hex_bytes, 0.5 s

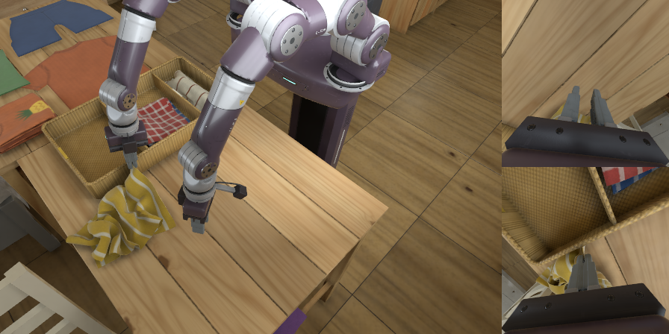R -332 733 580, -13 99 -10, 90 15 42, 2. L -126 736 394, -10 99 -9, -19 -11 -98, 24. Base. Camera 831, 0 79 61, 100 1 0

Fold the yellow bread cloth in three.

8F881A71B8187AC74CFFF800800800800800800BFC800800800
